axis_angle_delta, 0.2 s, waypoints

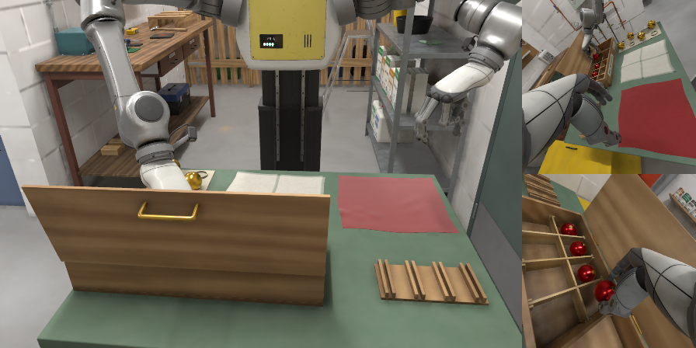R 773 -152 93, 7 -4 -100, 79 61 3, 29, tips 13 18 134, 17 78 136, 7 49 68, -11 46 60. L 503 347 201, 0 0 -100, -46 89 -1, 68, tips 12 -9 134, 26 -93 136, 7 -93 135, -11 -44 71. Base. Camera 1345 72 539, -88 -12 -47, -11 99 -3

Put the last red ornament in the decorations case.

right position: -0.1 0.0 -1.6; gripper: 1.3; thumb: 0.0 1.3 -0.2; index: 0.1 -1.2 -0.2; middle: 0.0 0.0 0.0; ring: 0.0 -0.1 0.1
left position: 0.0 0.0 0.0; rotation: -0.03 -0.53 -0.85 0.5; gripper: 6.8; thumb: 0.0 0.0 0.0; index: 0.0 0.0 0.0; middle: 0.0 0.0 0.0; ring: 0.0 0.0 0.0
base: 0.0 0.1 0.0
